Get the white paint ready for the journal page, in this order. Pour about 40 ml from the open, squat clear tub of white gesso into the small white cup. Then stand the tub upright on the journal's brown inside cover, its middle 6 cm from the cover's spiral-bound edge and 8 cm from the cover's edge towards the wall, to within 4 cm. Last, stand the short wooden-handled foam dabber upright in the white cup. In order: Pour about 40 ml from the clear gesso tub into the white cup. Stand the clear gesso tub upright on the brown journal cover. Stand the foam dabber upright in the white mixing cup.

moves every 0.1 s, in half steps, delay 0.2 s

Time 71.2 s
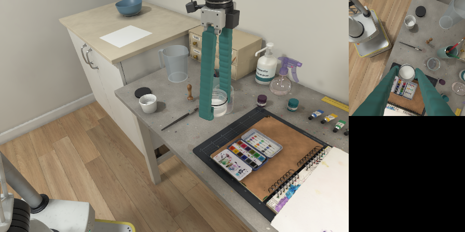C541 R517625401498600500563501577079e401502351

R586508462
R582510465
R583508467
R582510471
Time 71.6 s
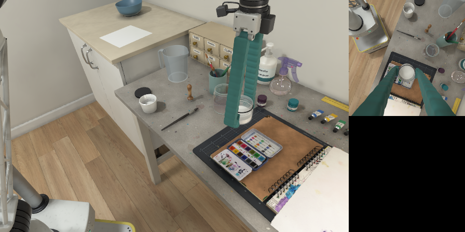C541 R535626392498600500563501577079e416507351

R580510474
R579512476
R575514479
R569518480
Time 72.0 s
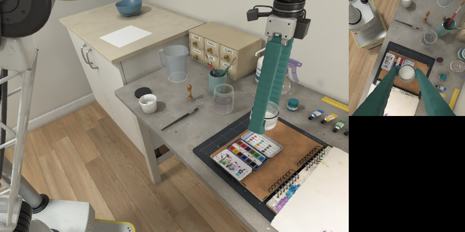C541 R552628386498600500563501577079e431515351

R566520485
R561524488
R554528492
R544534494
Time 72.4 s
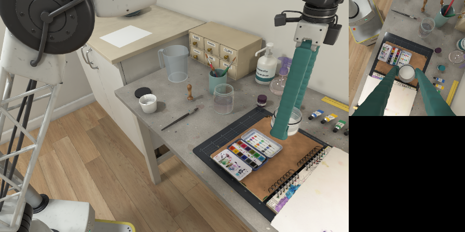C541 R567632382498600500563501577079e444523352

R534538494
R522540497
R512540499
R506536499
